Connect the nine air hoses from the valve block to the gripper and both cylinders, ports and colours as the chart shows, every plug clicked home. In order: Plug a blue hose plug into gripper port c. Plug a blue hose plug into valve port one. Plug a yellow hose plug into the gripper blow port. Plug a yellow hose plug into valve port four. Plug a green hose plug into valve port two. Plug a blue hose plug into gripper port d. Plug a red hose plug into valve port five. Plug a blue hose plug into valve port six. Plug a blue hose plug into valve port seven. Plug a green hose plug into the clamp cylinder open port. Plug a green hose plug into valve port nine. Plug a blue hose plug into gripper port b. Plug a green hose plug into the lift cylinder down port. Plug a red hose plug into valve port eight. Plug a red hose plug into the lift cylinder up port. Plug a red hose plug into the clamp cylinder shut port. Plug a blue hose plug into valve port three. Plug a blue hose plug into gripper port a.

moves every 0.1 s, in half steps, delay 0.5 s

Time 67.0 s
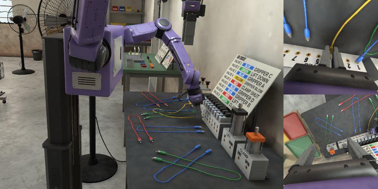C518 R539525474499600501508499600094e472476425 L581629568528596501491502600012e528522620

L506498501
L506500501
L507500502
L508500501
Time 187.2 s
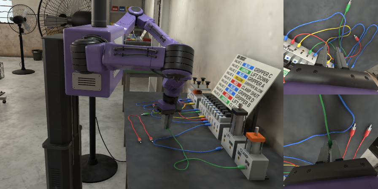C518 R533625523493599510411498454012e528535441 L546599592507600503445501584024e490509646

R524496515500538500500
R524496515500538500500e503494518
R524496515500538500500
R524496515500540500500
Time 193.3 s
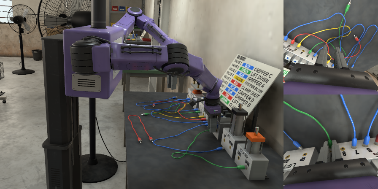C518 R588629526511599502492499600012e530539470 L546599592507600503445502584024e489509646

hold
R514500502
hold
hold
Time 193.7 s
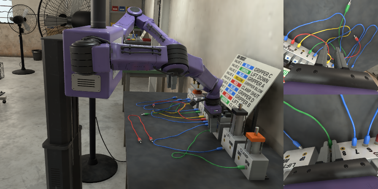C518 R588629527511599502492499600012e530539471 L546599592507600503445502584024e489509646

hold
R510500503
R507500502
R501500502
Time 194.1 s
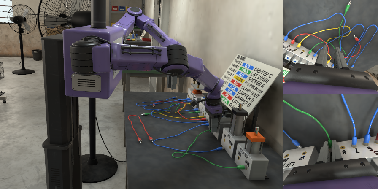C518 R589629527511599502492499600012e529540472 L546599592507600503445502584024e489509646

R498500501
R496500501
R493500500
hold
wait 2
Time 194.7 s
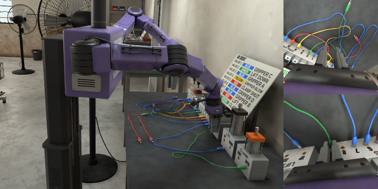C518 R589629527512599502492499600012e530540471 L546599592507600503445502584024e489509646

hold
hold
R496500501501500502514
R498500501501500502511
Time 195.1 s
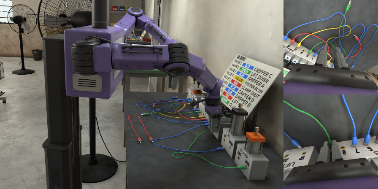C518 R589629527513599502492499600012e530538470 L546599592507600503445501584024e489509646

R500500500
R502498499e500508497 Le501500502
R499488498 L504500492
R495474496 L507502482502502499500
R484458489500498500500 L512504469502504496500
R472450479500496500500 L513504458502504496500
R459446465499492498500 L516506448502506496500
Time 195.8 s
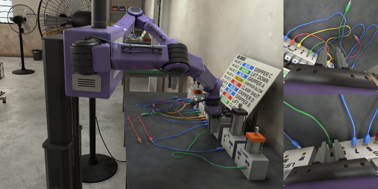C518 R588629527512599502492499600023e530539471 L546599592507600503445502584024e489509646

R448450457500488497500e493434428 L520506443502506496500
R440452450500486497500 L521508442502506493500e557480453
R438452447500486497500 L523508440502506493500
R441452444500486497500 L520508440502506493500
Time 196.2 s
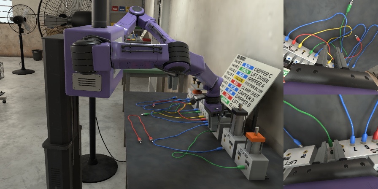C518 R588626526512599503491499600023e530536468 L547600590507600503446501584024e492508644

R445454439500488500500 L520508440501506494500
R453460433500488500500e469460418 L521508442501504494500e546492448
R461464424500488500500 L521508442
R468468417500488500500 L521508442500504497500
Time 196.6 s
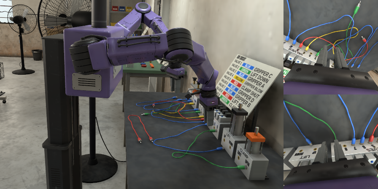C518 R580617520514599503486499599023e529525457 L550601581510599505449501586024e502503636

R471470414500490500500 L521508442500504497500
R471470412500490500500e453486413 L520508443501504494500
R473470413500490500500 L521508444e536502448
R471470412499490498500 L520508443501502494500
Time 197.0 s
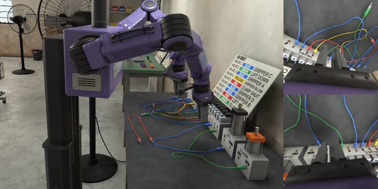C518 R570609510515599505478498598023e524515444 L554602571513599506452501588024e511500626

R471470412499490498500 L520510443500504497500
R471470412499488498500e430504420 L520510443502504496500
R473470413500488500500 L520510443
R471470414500488500500 L521508442501504494500
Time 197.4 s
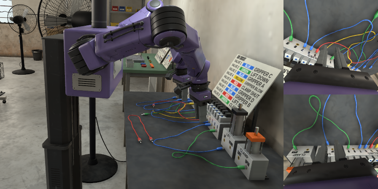C518 R566604498516599506472498596023e517511429 L557604562515599507453501588024e518499617

R473470413500490500500 L521508442e525512449
R473474410500488500500e417530432 L520508443501504494500
R475478409498488501500 L520508443
R476482408498484501500 L520510443502504496500
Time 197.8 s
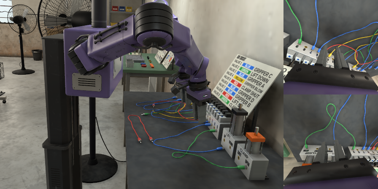C518 R560598481517598508466499594023e506510415 L561606551518598507455501589024e524499607

R476484408498484501500 L521510442
R476488408498482501500 L521510442502504496500e517520450
R476490408498482501500 L520510443
R476490408498482501500 L520510443501504494500
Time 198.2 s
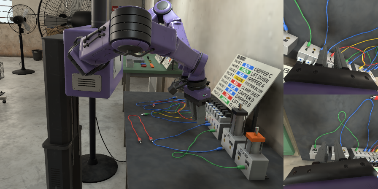C518 R555593466517598510459498591023e492513402 L564607541520598508457502590024e528501597

R476490408498482501500 L521510444
R479490411498482501500 L521508444501502494500
R481492417498484501500 L519508448e508522457
R485492434498486501500 L515506459500502497500
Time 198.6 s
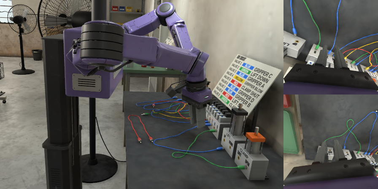C518 R551590451516598511451498587023e477521393 L568609531522597509458501591024e531504588

R489494451 L510504470500502497500
R494496472498494501500 L508502484
hold
R499500496
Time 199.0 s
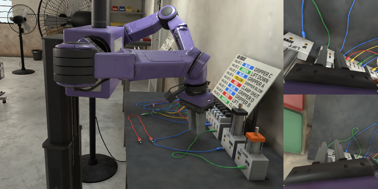C518 R547588435515598512442499581023e464532388 L571611521524597509460501592024e533508579

R499500498
hold
L500500500
L505504494
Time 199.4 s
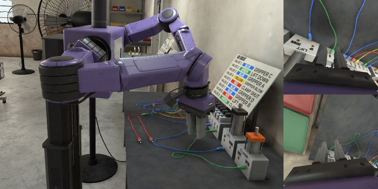C518 R545587426514598513437499577023e459539388 L573611515526596510461501592024e534510574

L512510483
L524520472
L531528462
L538536454
L542538449500500497500e507564452
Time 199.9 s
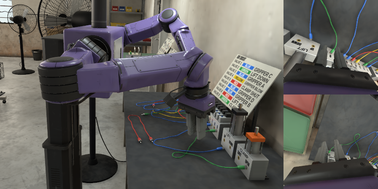C518 R545587425514598513436499577023e458539388 L574612515526596509461502592024e534510573

L543540448
L543540448
L540540453
L535540459
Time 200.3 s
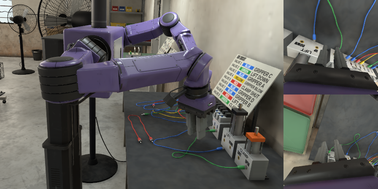C518 R545587425514598513436499577023e458539388 L578615510526596510461501592024e535515569

L524538472
L512532483
L505522494
hold
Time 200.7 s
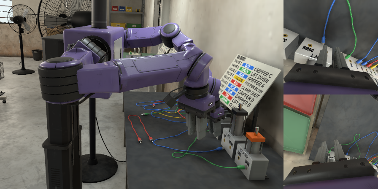C518 R545587425514598513436499577023e458540388 L585622501527596510461501592024e535526561

hold
hold
hold
L500504500
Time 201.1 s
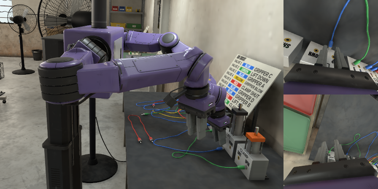C518 R545587425514598513436499577023e458540388 L589628496527596510460501592024e534536554

L500508500
L501512502502500499500
L503514500
L502514499
L500514500
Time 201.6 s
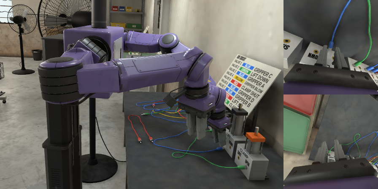C518 R545587425514598513436499577023e458540388 L589629496527596510461502592024e534537553

L500512500499500498500
L500512503
L498514501
L498514501
